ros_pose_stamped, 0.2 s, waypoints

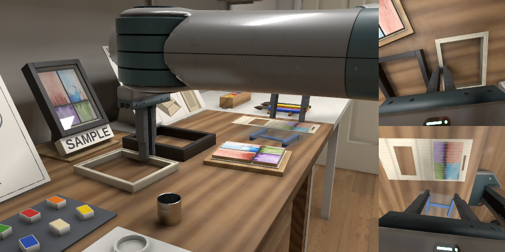R 487 -335 53, 3 21 -98, -99 13 0, 80. L 713 78 25, 0 0 -100, 10 100 0, 11. Base. Camera 243 695 297, 48 -84 -26, -87 -49 -1
right_pose: {position: {x: 0.4867, y: -0.3350, z: 0.0527}, orientation: {x: -0.656, y: 0.747, z: 0.070, w: 0.080}}
right_gripper: {position: 0.0801}
left_pose: {position: {x: 0.7128, y: 0.0779, z: 0.0252}, orientation: {x: 0.049, y: 0.999, z: 0.002, w: 0.001}}
left_gripper: {position: 0.0110}
base: {forward: 0.0000, left: 0.0000, turn_left: 0.000}

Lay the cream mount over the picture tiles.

right_pose: {position: {x: 0.4865, y: -0.3351, z: 0.0528}, orientation: {x: -0.656, y: 0.747, z: 0.069, w: 0.079}}
left_pose: {position: {x: 0.6991, y: 0.0623, z: 0.0624}, orientation: {x: 0.035, y: 0.999, z: -0.001, w: 0.003}}
left_gripper: {position: 0.0000}
base: {forward: 0.0002, left: -0.0002, turn_left: 0.000}
